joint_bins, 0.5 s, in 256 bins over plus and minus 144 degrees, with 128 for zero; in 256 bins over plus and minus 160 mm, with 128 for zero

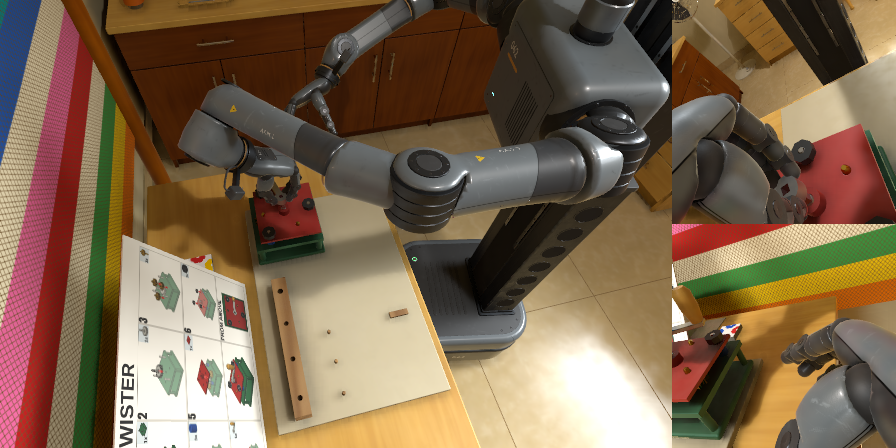R joints 21 72 -41 105 -64 23 -167, 526 -115 115, -9 80 -60, 100 9 -3, 96, tips 17 -13 122, 29 106 123, 6 107 125, -18 107 121. L joints 89 38 -81 60 132 -100 -111, 583 102 155, 0 0 -100, 89 46 0, 14, tips 17 -30 123, 25 -60 125, 6 -60 124, -14 -43 57. Torso joints 622. Base. Camera 508 615 827, -4 -55 -84, -100 4 2

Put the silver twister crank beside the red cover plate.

128 128 128 128 128 128 128 255 128 128 128 128 128 128 128 128 128 128 128 128 128 128 128 128 128 128 128 1 128 128 128 128 128 128 128 128 128 128 128 128 128 128 128 128
